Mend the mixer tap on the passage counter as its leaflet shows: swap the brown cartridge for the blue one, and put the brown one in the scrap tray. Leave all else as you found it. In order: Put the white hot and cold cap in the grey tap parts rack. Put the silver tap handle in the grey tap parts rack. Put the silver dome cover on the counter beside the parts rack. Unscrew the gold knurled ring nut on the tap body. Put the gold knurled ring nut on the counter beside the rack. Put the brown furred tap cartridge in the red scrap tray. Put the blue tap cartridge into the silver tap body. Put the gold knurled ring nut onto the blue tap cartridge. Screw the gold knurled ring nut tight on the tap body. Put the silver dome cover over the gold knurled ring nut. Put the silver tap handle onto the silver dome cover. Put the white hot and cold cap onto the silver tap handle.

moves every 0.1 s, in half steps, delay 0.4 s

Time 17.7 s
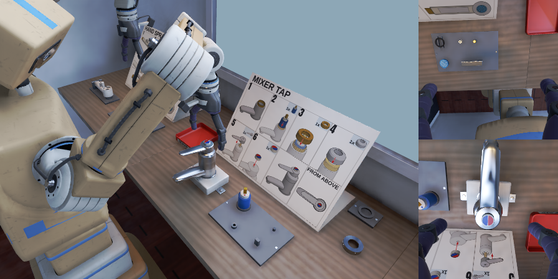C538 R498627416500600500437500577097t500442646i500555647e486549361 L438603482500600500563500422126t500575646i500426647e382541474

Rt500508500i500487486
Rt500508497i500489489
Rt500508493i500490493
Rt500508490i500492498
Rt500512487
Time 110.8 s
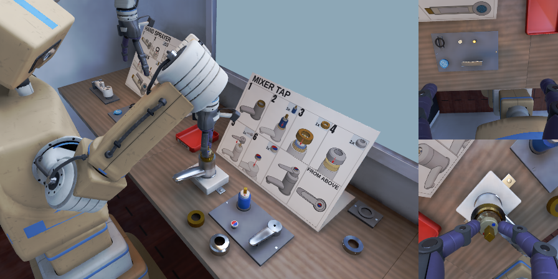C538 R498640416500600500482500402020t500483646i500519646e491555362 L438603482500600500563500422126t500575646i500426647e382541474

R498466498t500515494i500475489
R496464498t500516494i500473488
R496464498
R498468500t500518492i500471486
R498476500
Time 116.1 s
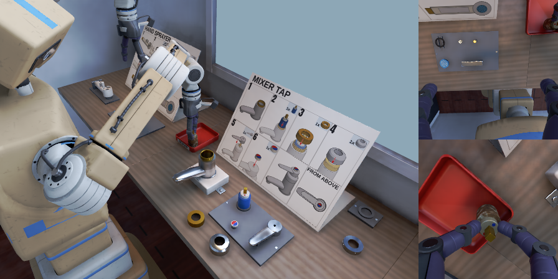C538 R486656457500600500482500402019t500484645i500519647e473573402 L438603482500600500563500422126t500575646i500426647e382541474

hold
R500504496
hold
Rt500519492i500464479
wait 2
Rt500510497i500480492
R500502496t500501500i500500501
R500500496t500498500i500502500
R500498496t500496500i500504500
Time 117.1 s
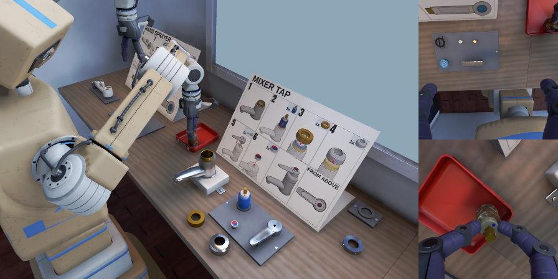C538 R485656457500600500482500402019t500484645i500519647e473573402 L437603482500600500563500422126t500575646i500426647e382541474

Rt500489500i500510499
Rt500482500i500515499
Rt500487501i500511500
Rt500494500i500505500
R498494498
R498480496t500501500
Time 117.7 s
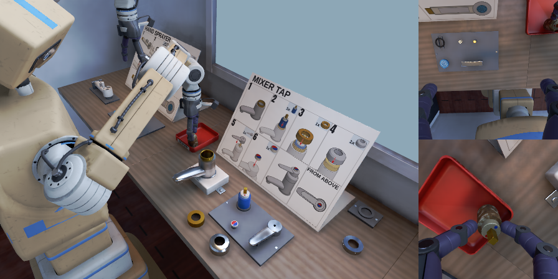C538 R486656457500600500482500402039t500472646i500528647e473573402 L438603482500600500563500422126t500575646i500426647e382541474

R498464494
R500446492
R502446492
R500466492
hold
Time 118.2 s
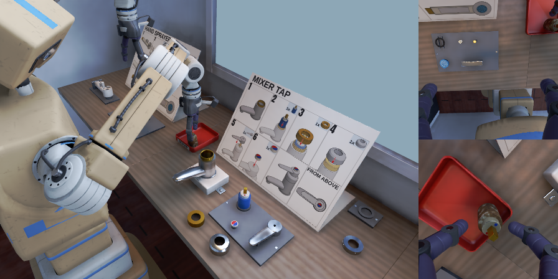C538 R486653457500600500482500402050t500467646i500533647e472571401 L438603482500600500563500422126t500575646i500426647e382541474

R500498496
hold
R500498494
R503490480
R509480464
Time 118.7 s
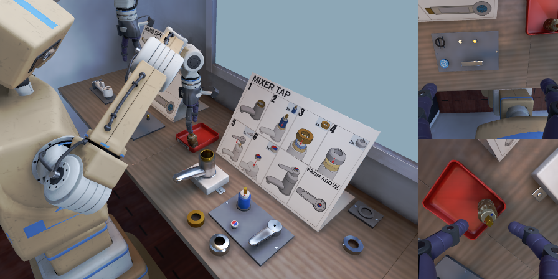C538 R486645456500600500482500402050t500467646i500533647e470567400 L438603482500600500563500422126t500575646i500426647e382541474

R514472447
R520468435500498500500
R521468429
R521466429e528466439
R523466429
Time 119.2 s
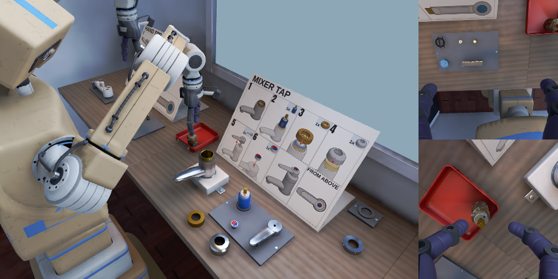C538 R488642449500600501482501402050t500467646i500533647e475563394 L438603482500600499563500422126t500575646i500426647e382541474

R525470429
R529478429
R534486433
R538494435
R542498436
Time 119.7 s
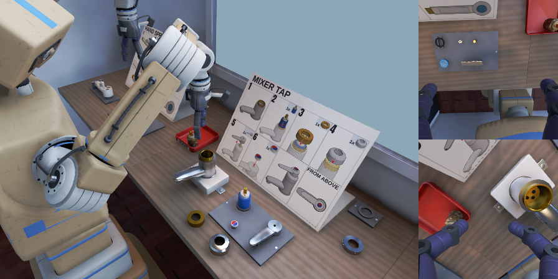C538 R495634431500600501483501401050t500467646i500533647e484554375 L438603482500600500563500422126t500575646i500426647e382541474

R544500438
R544500438
R544500436
R542500434
R542500436500502500500e507502460
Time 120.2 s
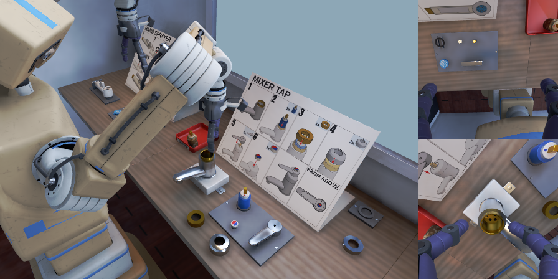C538 R506633414500600501483501401050t500467646i500533647e490553360 L438603482500600500563500422126t500575646i500426647e382541474

R542500438
R538504441
R534514447
R527536459
R517552473
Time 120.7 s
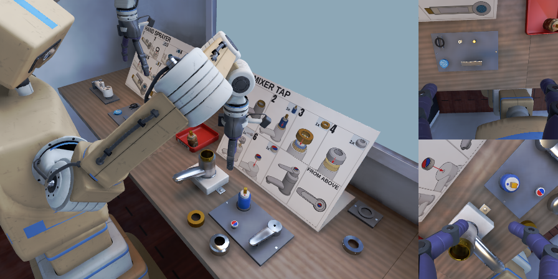C538 R518634397499600501482501402050t500467646i500533647e493554347 L438603482500600500563500422126t500575646i500426647e382541474

R507550486e526536493
R504536492
R500518496
hold
hold
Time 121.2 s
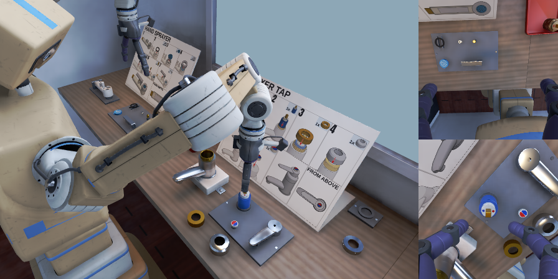C538 R524644387499600501482501402050t500467646i500533647e498560340 L438603482500600500563500422126t500575646i500426647e382541474

hold
hold
hold
R496496502
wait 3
R496502502t500505500i500495500
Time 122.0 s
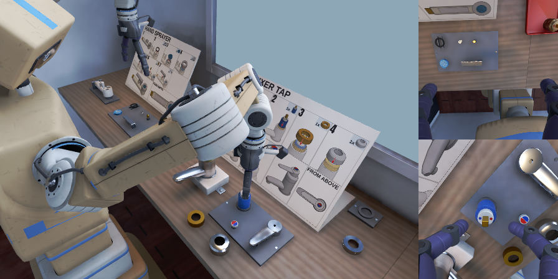C538 R525647386500600501482501402050t500467646i500533647e499562339 L438603482500600500563500422126t500575646i500426647e382541474

R496508504
R496516504t500505500i500495500
R494520502i500495499
R494522502t500510498i500484496
R496520502t500501500i500499500e514522505
R496516502t500498500
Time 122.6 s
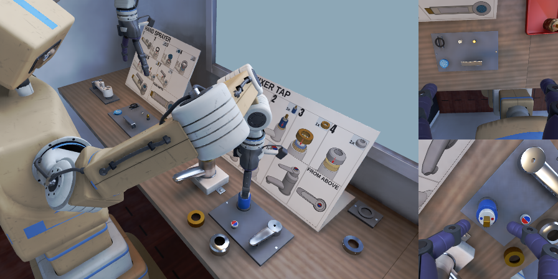C538 R525648387500600501482501402042t500471646i500530647e500563340 L438603482500600500563500422126t500575646i500426647e382541474

R498510500t500495501
R498504500e506512506
hold
hold
R496496500
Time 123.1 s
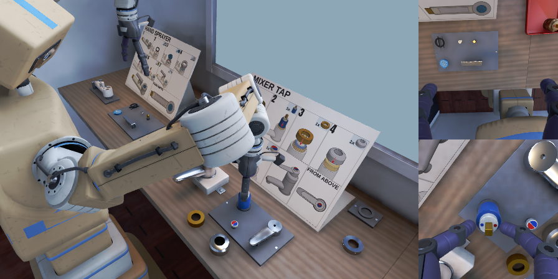C538 R524654388499600501482500402035t500474646i500525646e502567340 L438603482500600500563500422126t500575646i500426647e382541474

Rt500505500i500495500
R496498500
R498500498t500505500
Rt500505500i500495500
Rt500505500i500495500
Rt500502500i500501500
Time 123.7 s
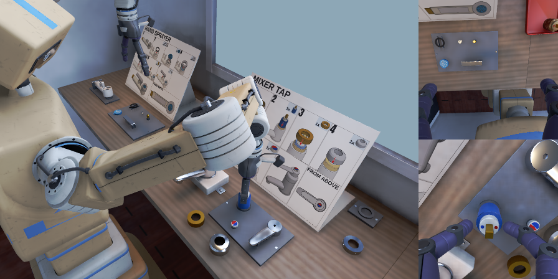C538 R524655388500600501482501402033t500475646i500525647e503568340 L438603482500600500563500422126t500575646i500426647e382541474

Rt500505498i500492497
hold
Rt500505498i500491497
Rt500506498i500491498
Ri500490497
Rt500507498i500489497
R498494502t500508497i500488496
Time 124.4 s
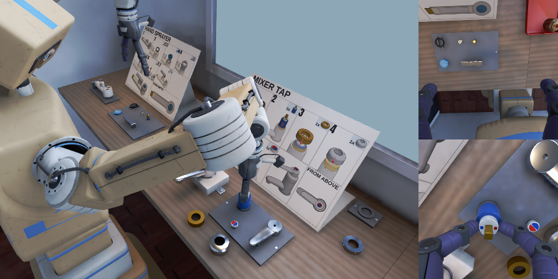C538 R524655388500600501482500402021t500481645i500519646e503568340 L438603482500600500563500422126t500575646i500426647e382541474

R498492502t500509497i500486496
R496488500t500510497i500485495
R496484500t500510496i500483494
R496480500t500511496i500481493
R498478500t500512496i500480492
R498478500t500513495i500478491
R496480500t500514495i500477490
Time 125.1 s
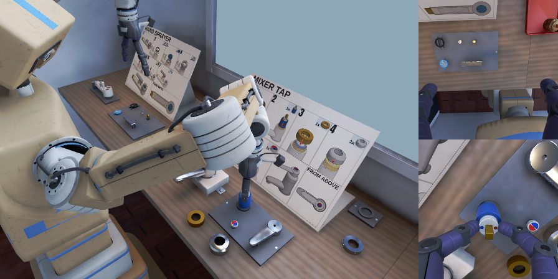C538 R524654388499600501482501402020t500482645i500519646e502567340 L438603482500600500563500422126t500575646i500426647e382541474

R496482500i500476489
R496486500t500515494i500474488
R496490500
hold
hold
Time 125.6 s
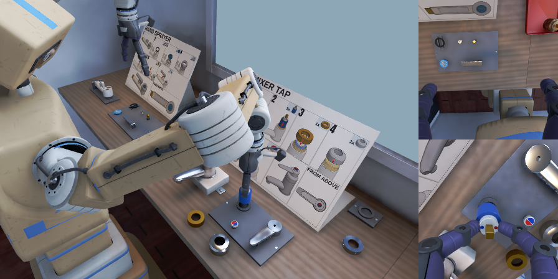C538 R524649388500600501482501402020t500483645i500519646e501565340 L438603482500600500563500422126t500575646i500426647e382541474

hold
R496490500500508500500
R494484502500518500500
R494476502500526500500
R492472502498532500500
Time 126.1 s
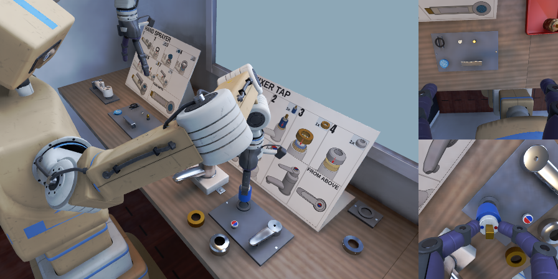C538 R524648388500600501482501402020t500483645i500519646e501565340 L438603482500600500563500422126t500575646i500426647e382541474

R492468502498536500500
R492468504500536500500e488482508
R492468504500536500500
R492470502500536500500e486480510
R494470502500536500500
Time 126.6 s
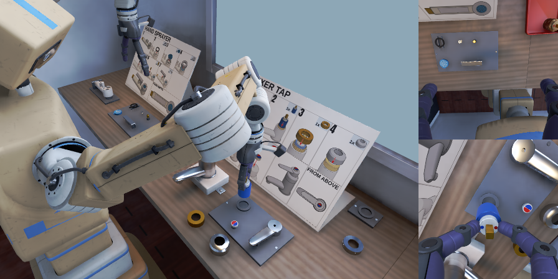C538 R523642388499600500459500409020t500483645i500519646e500563340 L438603482500600500563500422126t500575646i500426647e382541474

R494468502500536500500e484478513
R492472504498536500500
R488474508500536500500
R485480515500534500500e491488514
R483484517500536500500
